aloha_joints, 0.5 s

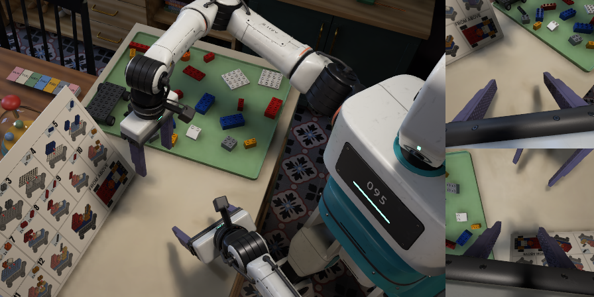R joints 118 71 -105 107 -78 99 -79, 411 -372 183, 0 0 -100, 91 42 0, 80. L joints 86 4 -100 94 86 -34 6, 373 -236 78, -1 -72 -70, -99 -7 9, 102. Torso joints 354. Base. Camera 658 230 1110, -34 -48 -81, -85 52 5
[1.498, 0.075, -1.746, 1.640, 1.499, -0.596, 0.110, 0.80, 2.065, 1.236, -1.827, 1.859, -1.358, 1.726, -1.382, 0.62, 0.354, 0.000, 0.000, 0.000]

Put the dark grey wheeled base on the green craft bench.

[1.415, -0.057, -1.785, 1.492, 1.421, -0.486, 0.006, 0.80, 2.017, 1.411, -1.845, 1.752, -1.475, 1.720, -1.284, 0.62, 0.356, 0.000, 0.000, 0.000]
